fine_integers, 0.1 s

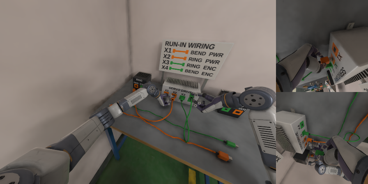R 595 -157 177, 64 76 -11, -9 -6 -99, 5, tips 17 32 124, 16 59 126, 6 45 63, -10 43 56, -22 42 51. L 713 -74 52, 41 -91 -6, 3 -6 100, 7, tips 15 -32 124, 15 -64 125, 7 -45 63, -10 -43 56, -22 -42 51. Base. Head 16 36. Camera 134 24 497, 78 22 -59, 28 -96 0
59502,-15656,17700,-15916,6008,-5012,511,1745,3174,12448,1561,5892,12569,642,4478,6260,-1018,4323,5550,-2216,4214,5054,71349,-7357,5158,16058,3527,3226,739,1474,-3191,12398,1523,-6397,12465,665,-4463,6302,-1003,-4332,5602,-2208,-4173,5063,0,0,0,2806,6286

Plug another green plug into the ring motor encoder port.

59498,-15631,17700,-15916,6012,-5007,0,1835,5090,11828,1875,4029,11845,638,4481,6277,-1031,4342,5535,-2176,4222,5060,71658,-7373,5162,16038,3496,3180,0,1879,-6779,10706,2228,-2866,10677,665,-4469,6300,-1019,-4313,5588,-2162,-4179,5094,-2,-15,-3,2806,6286
